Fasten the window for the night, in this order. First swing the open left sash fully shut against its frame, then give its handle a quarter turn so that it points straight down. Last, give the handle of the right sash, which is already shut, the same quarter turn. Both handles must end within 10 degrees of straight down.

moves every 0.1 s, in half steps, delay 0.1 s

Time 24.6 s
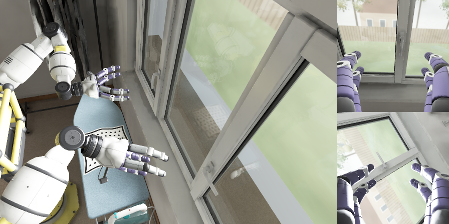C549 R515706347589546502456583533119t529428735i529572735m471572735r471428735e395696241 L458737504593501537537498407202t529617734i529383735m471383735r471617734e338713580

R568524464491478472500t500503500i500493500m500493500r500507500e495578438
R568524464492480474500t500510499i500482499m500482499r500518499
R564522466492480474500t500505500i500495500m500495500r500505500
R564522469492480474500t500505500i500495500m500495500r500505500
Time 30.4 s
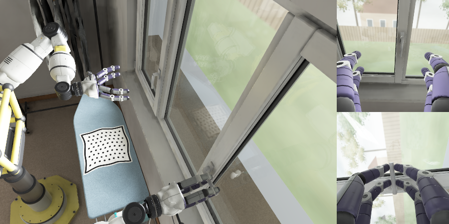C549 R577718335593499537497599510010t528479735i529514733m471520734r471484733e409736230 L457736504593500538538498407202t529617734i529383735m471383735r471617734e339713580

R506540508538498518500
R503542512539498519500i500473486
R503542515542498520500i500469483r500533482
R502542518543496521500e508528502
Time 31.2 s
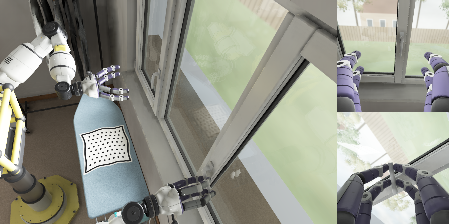C549 R576727337593499536480582554010t528477736i529512732m471520735r471484733e411748230 L458736503593500538538498407202t529617734i529383735m471383735r471617734e338712580

R499530527534496515500e509518506
R501526526529496514500
R501522523524494510500
R502518521
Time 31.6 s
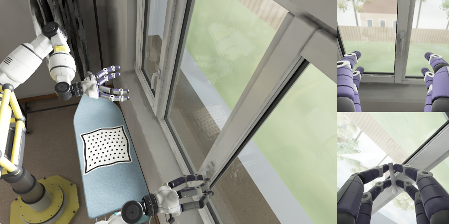C549 R575730339594500535475569568010t528477736i529512732m471520734r471484733e412751230 L458736503593500538538498407202t529617734i529383735m471383735r471617734e338713580

R502516518511496505500
hold
hold
R502516521512494507500
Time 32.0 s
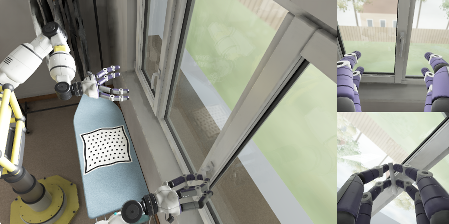C549 R575731340594499535474567569010t528477736i529512732m471520734r471484733e412752230 L458736503593500538538498407202t529617734i529383735m471383735r471617734e338712580

R501518523518494509500
R500520529527496511500
R498522533533496514500
R495524535537494516500
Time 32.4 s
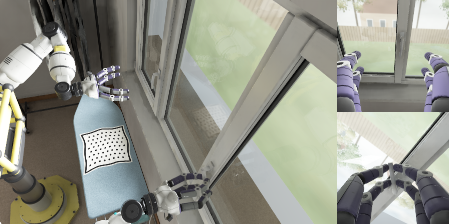C549 R574732341594500535472559576010t528477736i529512732m471520734r471484733e413754230 L458736503593500538538498407202t529617734i529383735m471383735r471617734e338713580

R493522536537494516500e510518508
R491520537539496515500
R490518538539496515500
R489516541539494515500
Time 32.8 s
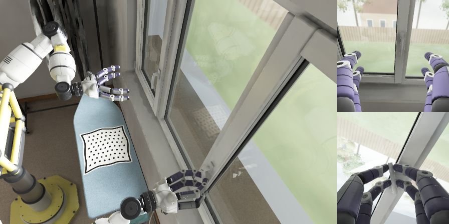C549 R573735344594500535467538586010t528477736i529512732m471520735r471484733e414757231 L458736503593500538538498407202t529617734i529383735m471383735r471617734e339712580

R489514541539494515500e513540513
R489512541539494515500e516550516 L499500503
R487508542539494515500e518556519 Le498500501
R489506541538496513500
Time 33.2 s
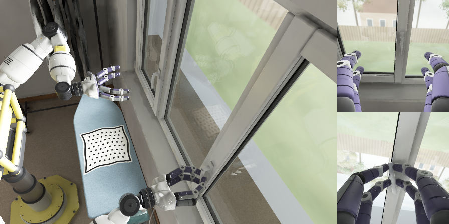C549 R571736348593501536464515592010t528477736i529512732m471520735r471484733e416764233 L458737503593500538538498407202t529617734i529383735m471383735r471617734e338713580

R490502538537496511500e516550520
R490500538534496511500e517558525
R490498538531496510500e516556523 Le503500501
R491498533529496507500
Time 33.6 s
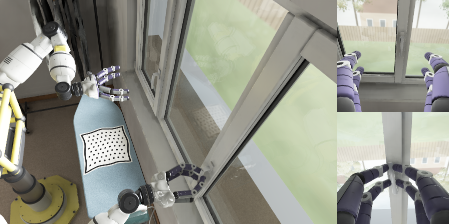C549 R570737352593502536464494593010t528476736i529511732m471520734r471484733e419772236 L458736503593500537537498407202t529617734i529383735m471383735r471617734e338712580

R491498533524496503500e513542520
R493498529517496503500
hold
hold
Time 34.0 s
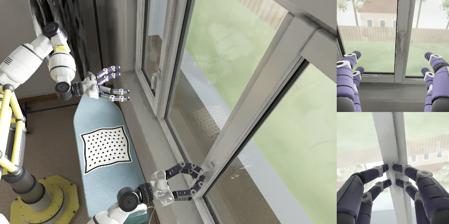C549 R569737353593502536465485592010t528476736i529511731m471520735r471484733e420778239 L458737503593500538538498407202t529617734i529383735m471383735r471617734e338713580

R496498522 L499502503
R496498522509496499500
R498498518502496496500e503518508
R499500513496496493500t501526490i500479490m500471487r500526488
R501500509493496493500t500508497i500492497m500490496r500510496
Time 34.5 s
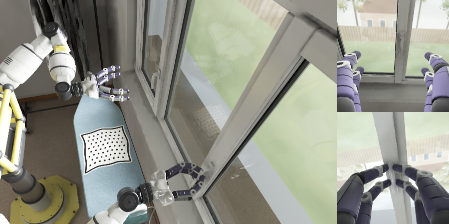C549 R569737353593502536465487593009t528476736i529511731m471520734r471484733e420778239 L458737503593500538538498407202t529617734i529383735m471383735r471617734e338713580

R501500504490496492500t500498500i500500499m500502500r500501500
R502500503490498492500t500496500i500502499m500505500r500499499
R504500502491498494500t500499500i500499499m500503500r500503499 L501500502
R503500501t500497500i500501500m500504501r500502499
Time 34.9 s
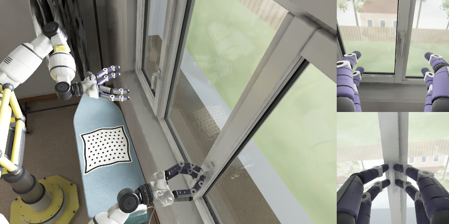C549 R569737353593501537463496593015t528474736i529514732m471520734r471478735e420778238 L458737504593500538538498407202t529617734i529383735m471383735r471617734e338712580

Rt500492499i500512501m500509500r500494499
R502500499t501482499i500529502m500521500r500478499 L500500500
Rt501482499i500532502m500522500r500471499
Rt501489499i500519501r500482500
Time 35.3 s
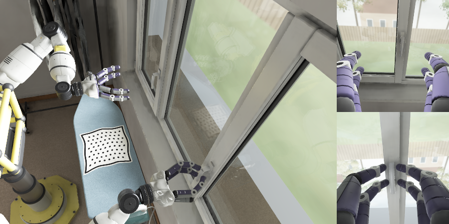C549 R569737353593500538462498593029t528468735i529522732m471528734r471474734e420778238 L458737504593500538538498407202t529617734i529383735m471383735r471617734e338712580

Ri500506501r500495501
R500500500
R498500501t500495500i500505501m500506500r500496501
R491500497i500505500m500505500 L500500500
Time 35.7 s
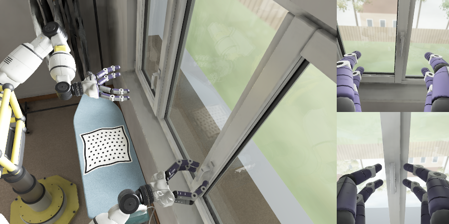C549 R570737353593500538462498593068t530453734i529547735m471547735r471453734e419778238 L458737504593500538538498407202t529617734i529383735m471383735r471617734e338712580

R479500490t500495500i500506500m500505500r500495500
R464500483t500491500i500509500m500509500r500491500
R453500481t500495500i500506500m500506500r500494500
R441500477t500486500i500515500m500515500r500485500
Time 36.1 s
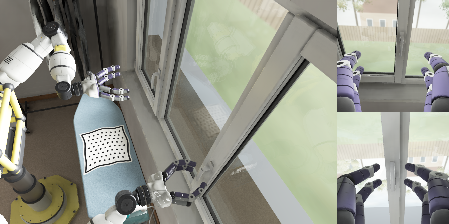C549 R566737351593500538462498593083t530445734i529554735m471554735r471446735e417778235 L458737504593500537537498407202t529617734i529383735m471383735r471617734e338712580

R436500476t500495500i500506500m500506500r500494500e457488454
R432500471t500486500i500514500m500514500r500486500
R427500470t500495500i500506500m500506500r500494500
R423500468t500485500i500516500m500516500r500484500e440480446
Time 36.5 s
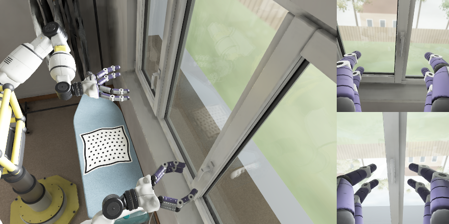C549 R552737346593500537463498593107t530433734i529566735m471566735r471434735e408777226 L458737504593500537537498407202t529617734i529383735m471383735r471617734e338713580

R422500466t500495500i500506500m500506500r500494500
R426498468t500486500i500515499m500515499r500485499
R433504473t500494500i500506499m500506499r500494499
R444502478t500485500i500516500m500516500r500484500
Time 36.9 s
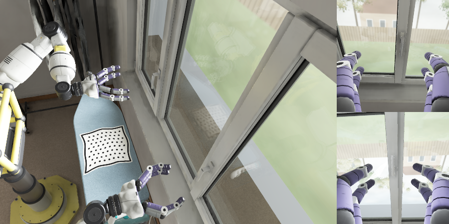C549 R536737339593500537463498593134t530420735i529580735m471580735r471420735e396774215 L458737504593500537537498407202t529617734i529383735m471383735r471617734e338712580

R452500482t500497500i500503500m500503500r500497500
R467500486t500488500i500512500m500512500r500488500
R479500490t500481500i500520500m500520500r500480500
Rt500479501i500525500m500525500r500475500
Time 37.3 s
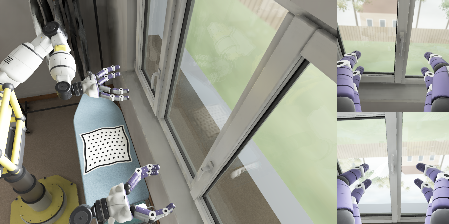C549 R526737335593500537463498593158t530408735i529591735m471591735r471409735e386771209 L458737504593500537537498407202t529617734i529383735m471383735r471617734e338712580

R497500499t500486500
Rt500493500
R500500500t500495499i500501500m500501500r500499500
Rt500498499
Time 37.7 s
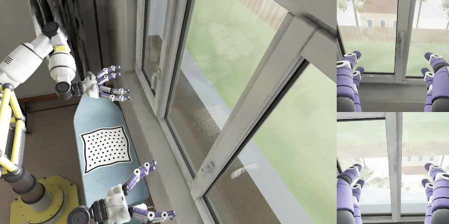C549 R525737335593500538462498593202t530385735i529617735m471616735r471384735e385770208 L458737504593500538538498407202t529617734i529383735m471383735r471617734e338712580

hold
hold
hold
hold
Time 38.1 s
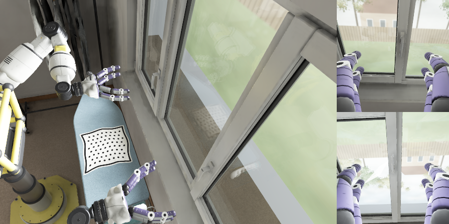C549 R525737335593500538462498593202t530383734i529617735m471617735r471383735e385770208 L458737504593500538538498407202t529617734i529383735m471383735r471617734e339712580

hold
hold
hold
hold
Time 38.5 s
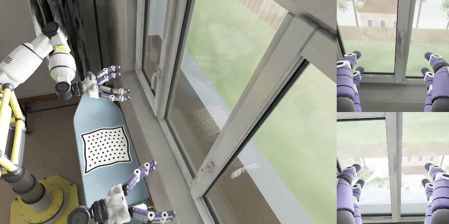C549 R525737335593500538462498593202t530383734i529617735m471617735r471383735e385770208 L458737504593500538538498407202t529617734i529383735m471383735r471617734e339712580

hold
hold
hold
hold
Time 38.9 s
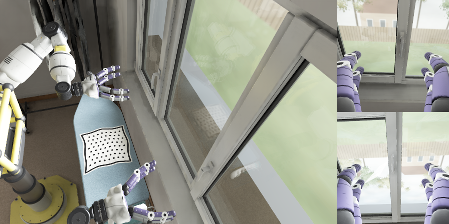C549 R525737335593500538462498593202t530383734i529617735m471617735r471383735e385770208 L458737504593500538538498407202t529617734i529383735m471383735r471617734e339712580

done
